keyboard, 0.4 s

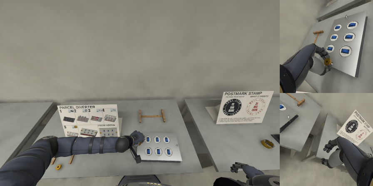R 494 635 29, 0 100 0, 16 0 99, 27, tips 15 26 124, 23 67 125, 7 68 125, -10 40 66, -21 39 59. L -5 713 207, 0 100 0, -72 0 -70, 22, tips 15 -28 124, 24 -65 125, 6 -66 125, -10 -42 56, -22 -42 51. Base. Camera 799, 0 71 70, 100 0 0

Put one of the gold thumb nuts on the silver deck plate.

R> x1 L> f7 s3 x15
